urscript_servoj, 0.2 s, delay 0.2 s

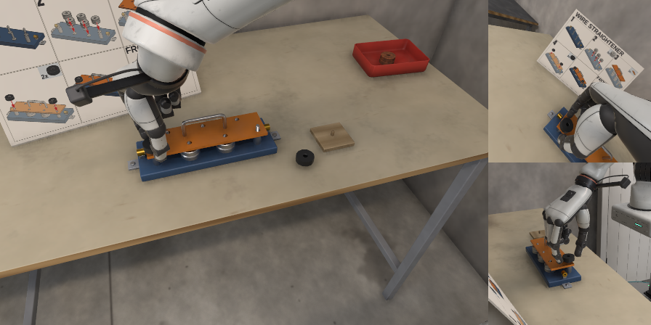R joints -33 24 101 -41 28 43, 639 342 76, 0 0 -100, 98 19 0, 26, tips 21 33 176, 22 100 178, 9 61 105, -14 57 94, -30 56 85. Torso joints 465. Camera 139 359 507, 65 -25 -72, -36 -93 0
servoj([-0.5793, 0.4230, 1.7586, -0.7229, 0.4867, 0.7525])
rq_move(207)
set_thumb([0.021, 0.033, 0.176])
set_index([0.022, 0.100, 0.178])
set_middle([0.009, 0.061, 0.105])
set_ring([-0.014, 0.057, 0.094])
set_little([-0.030, 0.056, 0.085])
set_torso([0.465])

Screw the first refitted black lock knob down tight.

servoj([-0.5598, 0.4171, 1.7689, -0.6311, 0.4338, 0.6339])
set_index([0.022, 0.099, 0.178])
set_middle([0.009, 0.062, 0.105])
set_ring([-0.014, 0.057, 0.093])
set_little([-0.030, 0.055, 0.084])
